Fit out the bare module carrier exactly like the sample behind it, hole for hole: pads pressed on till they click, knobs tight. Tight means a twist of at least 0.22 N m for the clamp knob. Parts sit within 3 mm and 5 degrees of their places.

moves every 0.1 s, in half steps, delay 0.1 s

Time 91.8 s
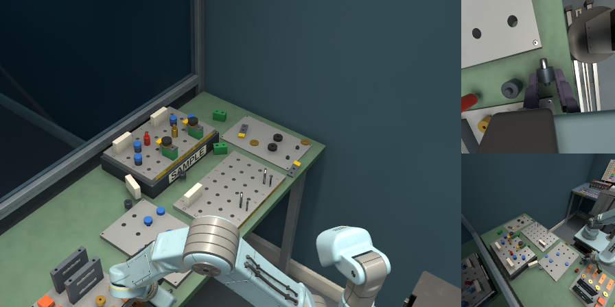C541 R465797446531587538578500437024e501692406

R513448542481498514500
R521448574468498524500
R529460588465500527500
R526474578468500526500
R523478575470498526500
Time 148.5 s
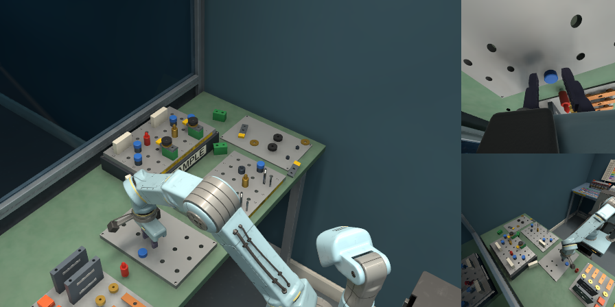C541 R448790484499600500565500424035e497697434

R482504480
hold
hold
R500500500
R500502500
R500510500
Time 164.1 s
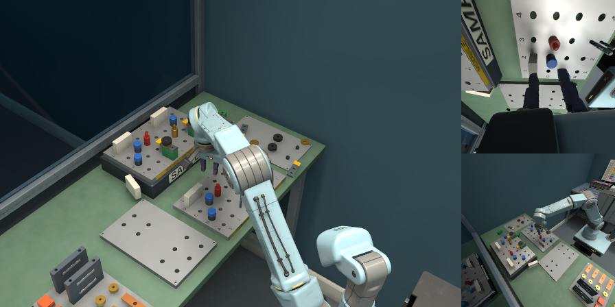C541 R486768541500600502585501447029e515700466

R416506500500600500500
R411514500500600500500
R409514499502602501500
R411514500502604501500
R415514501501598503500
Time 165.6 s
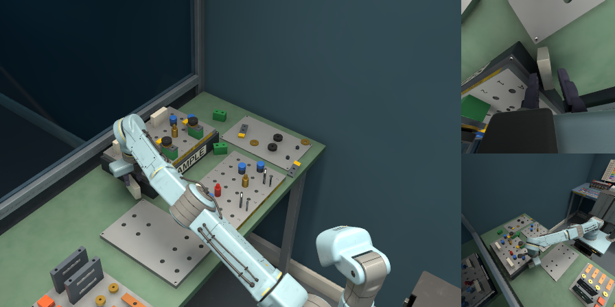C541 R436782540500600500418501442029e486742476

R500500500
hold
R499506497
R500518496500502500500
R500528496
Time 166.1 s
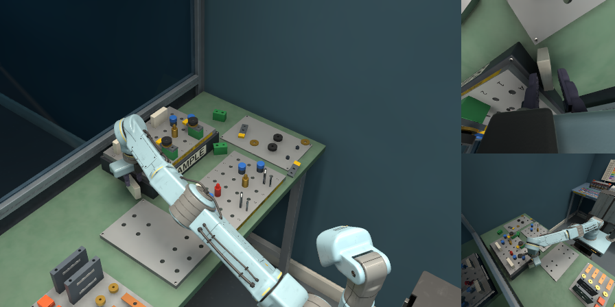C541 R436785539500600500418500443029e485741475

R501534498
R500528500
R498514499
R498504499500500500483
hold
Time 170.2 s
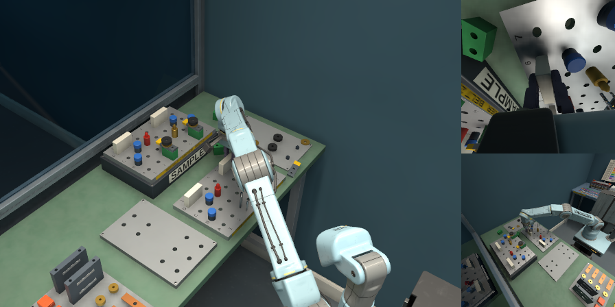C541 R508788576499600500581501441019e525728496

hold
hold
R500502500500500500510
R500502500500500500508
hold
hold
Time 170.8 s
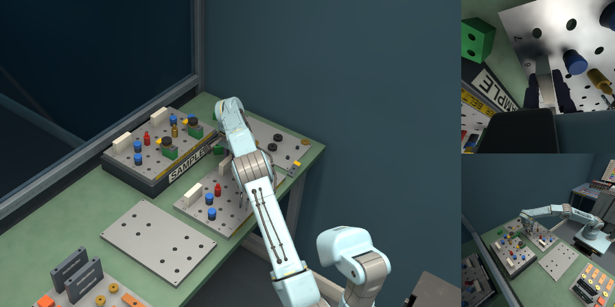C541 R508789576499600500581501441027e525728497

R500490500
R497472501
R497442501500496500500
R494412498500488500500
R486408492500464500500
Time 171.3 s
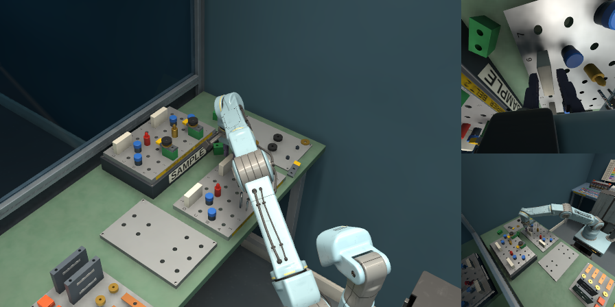C541 R508779576499600500583501444027e526727496

R474434485500432500500
R466466482498412499503
R465488479498406499500
R465502481498404499500
R465508479500406500500
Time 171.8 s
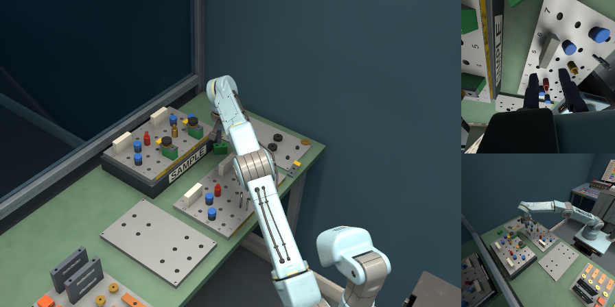C541 R500767571500600499599500511030e525724494

R465514479500404500500
R465516479500404500500
R466520482500406500500
R467520480500408500503
R465518479500406500500
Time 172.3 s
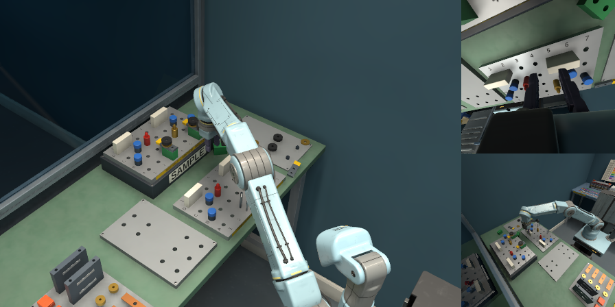C541 R491771566500600500552500585030e523720491

R465520479500408500500
R472518484500422500500
R481510488500446500500
R488506493500468500500
R494502498500488500500
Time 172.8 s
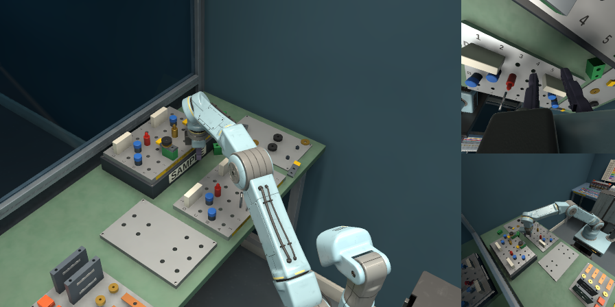C541 R483776561500600500484500599033e522719489

R500500500
hold
hold
hold
B500499500
B500492500
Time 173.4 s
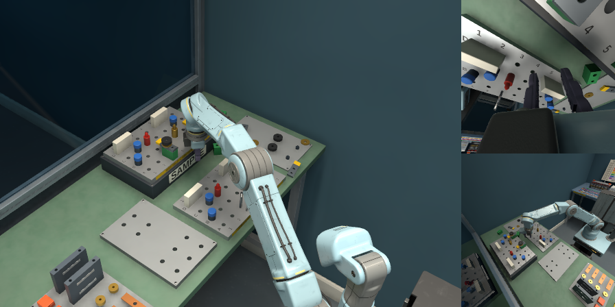C541 R484775561500600500483500598033e523719490

B500479500
B500464500
B500453501
B500446501
B500446501
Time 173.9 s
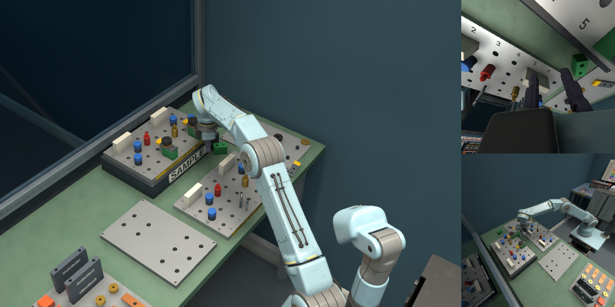C541 R495776577500600500483500598033e534719506

B500449500
B500458500
B500470500
B500485501
hold
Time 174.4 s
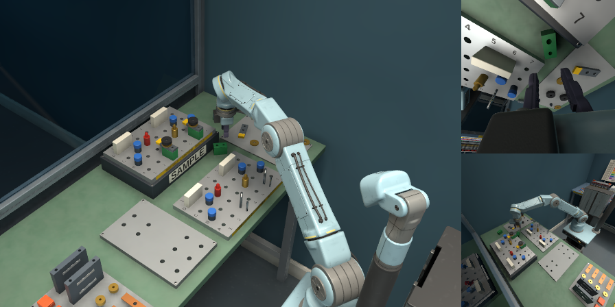C541 R507776594500600500482500598033e546719522

hold
hold
hold
hold
R499512502
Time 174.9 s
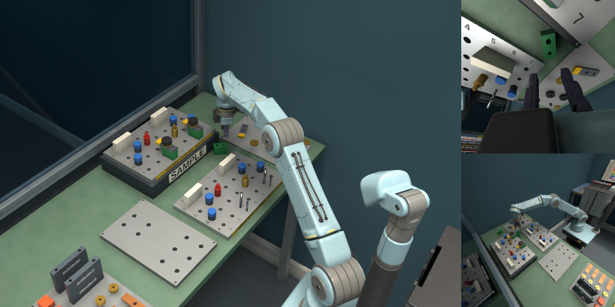C541 R506776593500600500482500598033e546719522

R498526506
R495544511
R493556512
R494550510
R497530507
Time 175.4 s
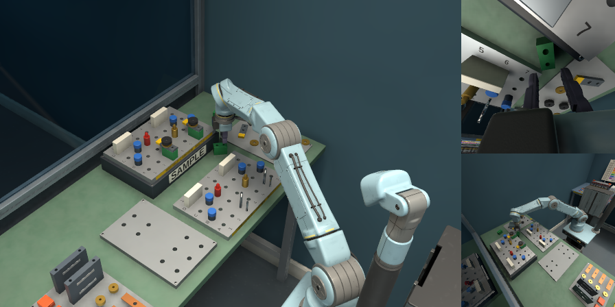C541 R505787595501600500482500598033e544724525

R498514504
hold
R500500500499500502500
hold
R502502501
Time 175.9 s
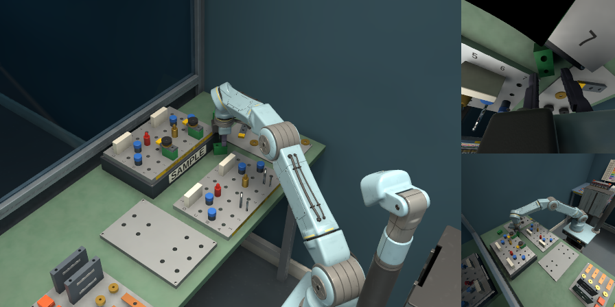C541 R505789596500600500483500598033e544725526

R501512498
R501522498500502500500
R499530497
R500530500
R499518502
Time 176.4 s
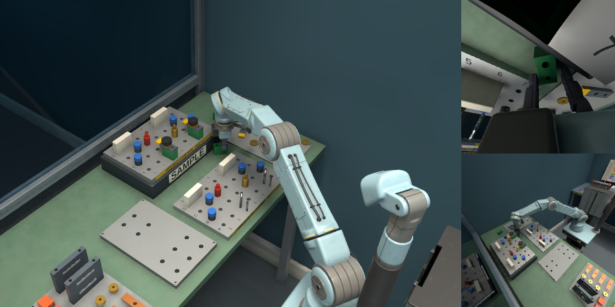C541 R505794596500600500483500599033e544726526

R500508500500500500485
R500502500
hold
hold
hold
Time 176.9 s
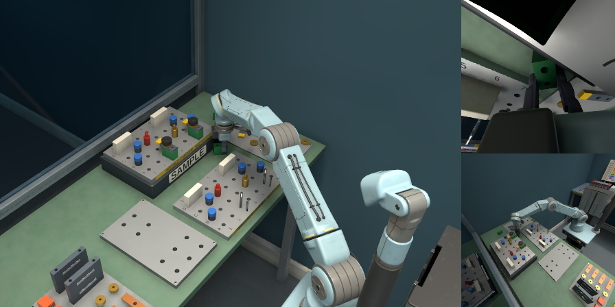C541 R505796596500600500483500599025e544727527

hold
R500496500
R501478498500500500490
R502454494500502500500
R506424474500508500500
R510408450500514500500
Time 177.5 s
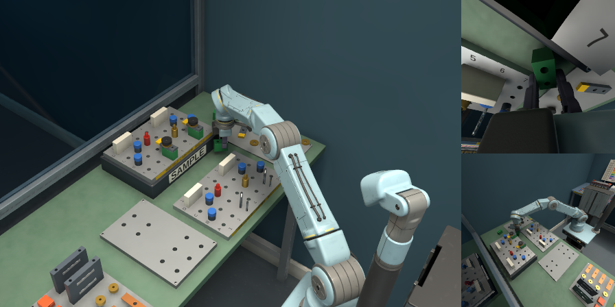C541 R506786594500600500486500599025e545721523

R516422426500522500500
R520452411500528500500
R522468396500532500500
R525474383500534500500
R526478381498536499500
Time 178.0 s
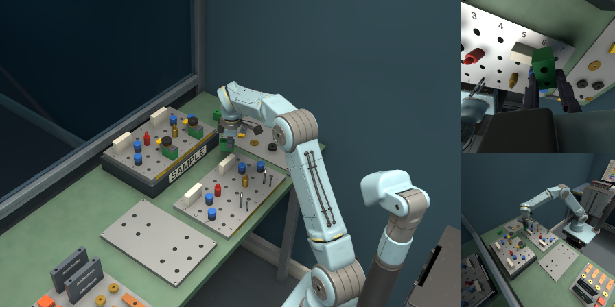C541 R511772568499600501513499599025e552696502

R529480375498538499500
R528480377500536500500
R526480376500538500500
R525484378498536499500
R525492383498534499500
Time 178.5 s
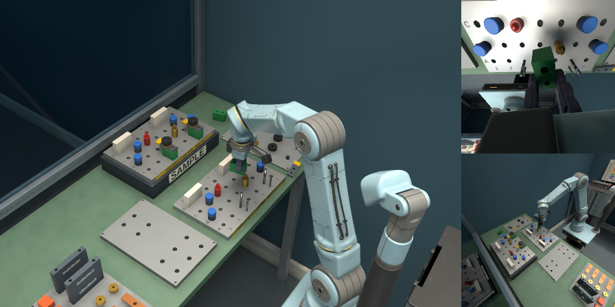C541 R520767531499600500550500587025e562680474

R520510411498528499500
R511532453498514499500
R503534484498506499500
R500514496500502500500
hold
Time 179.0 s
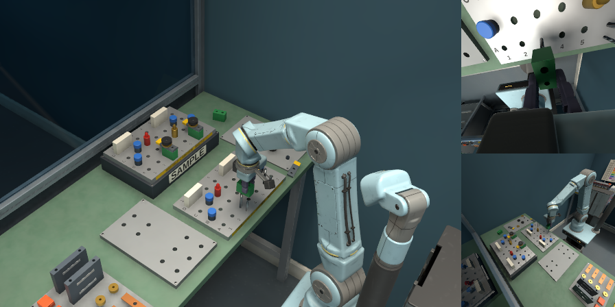C541 R522772521500600500559500581025e565678467

hold
R500502500
R500506500
R499512502
R499516502498500499500
R502518501
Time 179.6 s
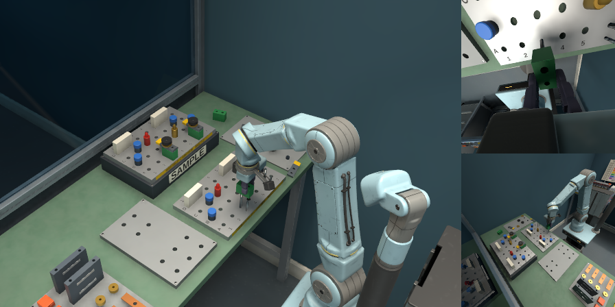C541 R522774522500600499559501581025e564678469

R502522501
R500528500
R498530499
R498530499
R500530500
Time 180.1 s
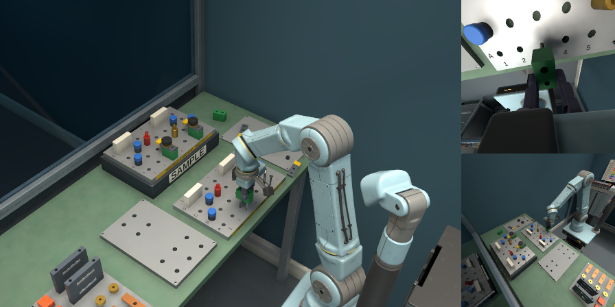C541 R522781522500600499558501581025e561680472

R500530500
R500530500
R500530500
R500526500
R501520498
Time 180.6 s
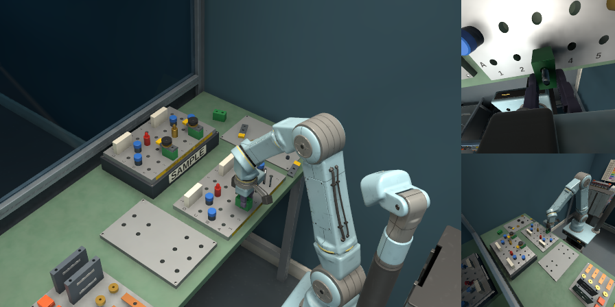C541 R522790522500600499559501581025e558682476

R501510498
R500504500
hold
hold
R500500500
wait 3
R500500500500500500510
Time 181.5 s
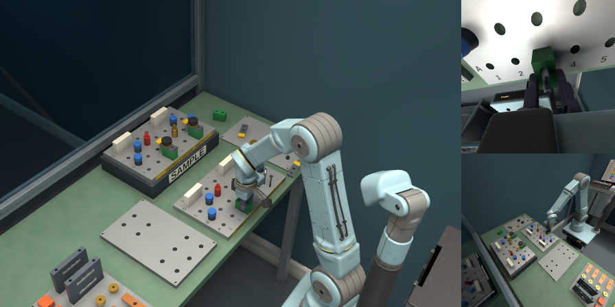C541 R522791521500600499559501581025e557682477

R500500500500500500508
hold
hold
R500492500
R498474499
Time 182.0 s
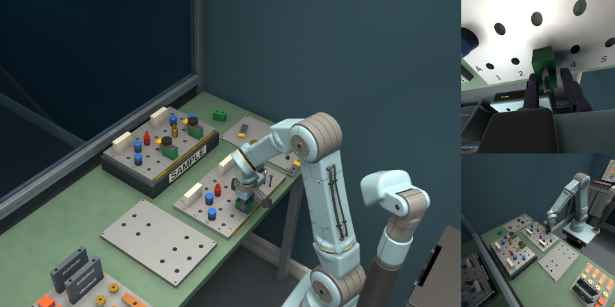C541 R522791521500600499559501581033e558682477

R497446501
R499412508502502501500
R498402530503510503500
R497426568504524506500
R494466602506534507500
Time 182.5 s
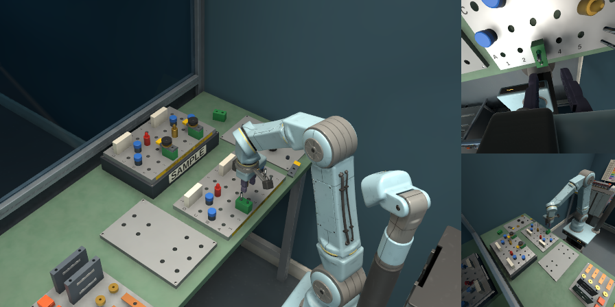C541 R521769532497600502568500573033e564679470

R495504621508540508500
R496528624510542508500
R496538628510542506500
R497538627513542505500
R495538626513542505500
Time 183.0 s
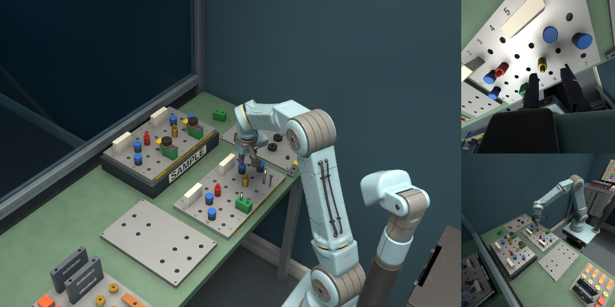C541 R520776566494599513591500542033e554689490

R497538627513542505500
R497538625514540504500
R499538626514542504500
R497538625514542502500
R497538625515542500500
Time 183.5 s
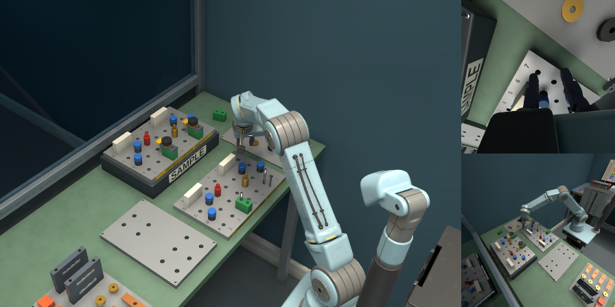C541 R519785597498597525600500508033e543708511

R496536613513538501500
R499532601513534501500
R501526585512526498500
R500520561507520499500
R500510530
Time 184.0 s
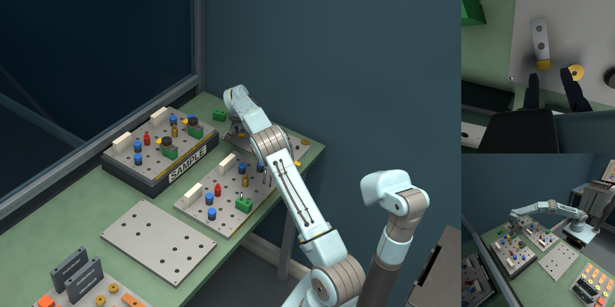C541 R518792621507594533598500480033e538733527

R500506511502504501500
hold
hold
R499510502
R499518502500502500500
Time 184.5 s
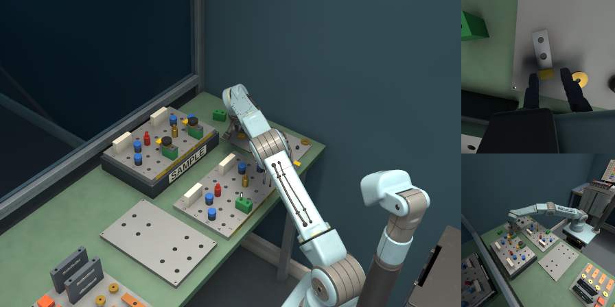C541 R518794623507594533597500478033e538735528

R499526502
R500524500500502500500
R500516500
R500506500501500498483
hold
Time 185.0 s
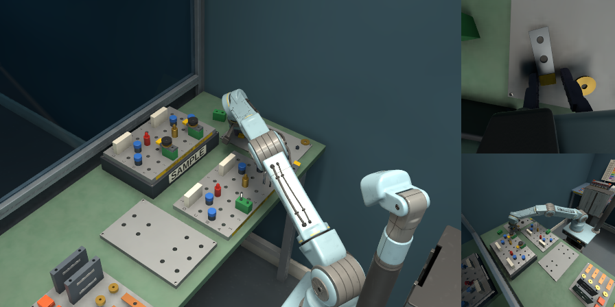C541 R518798623508594533597500476030e537738529

R500500500500500500500
hold
hold
hold
R500498500500500500490
R501482498
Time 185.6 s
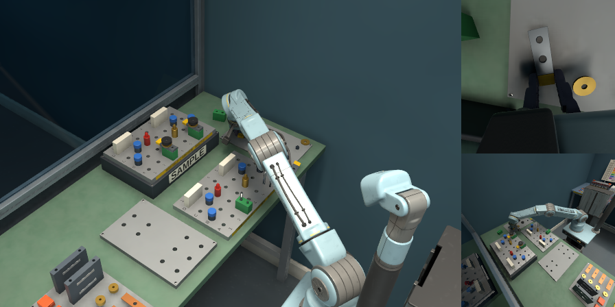C541 R518798623508594533597500476024e537737529

R500462489500506500500
R500446459502526501500
R498444423500548500500e470424437
R498452397500564500500
R500464387500572500500
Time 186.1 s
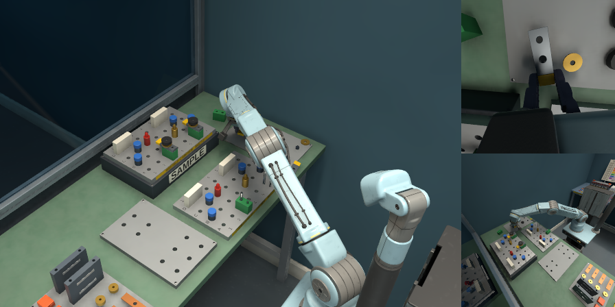C541 R518786608518594529584501446023e531722516

R499470384501574498500
R498470380498576499500
R497470379498576499500
R497472379500576500500
R495472377500576500500
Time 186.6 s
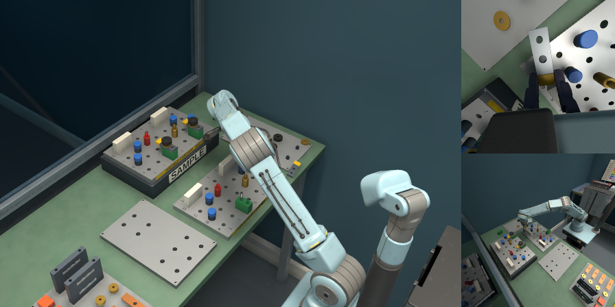C541 R518779579531594513537501407023e521710494

R495470378498576499500
R494472380498576499500
R494474380501576498500
R494482385500574500500
R493496393498568499500
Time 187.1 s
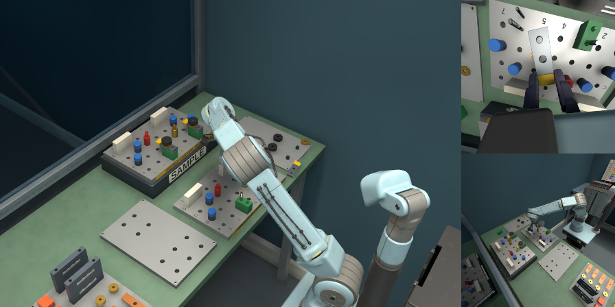C541 R516772543531594487460501408023e519701474

R495516429498544499500
R497530471500518500500
R500524494500506500500
hold
hold
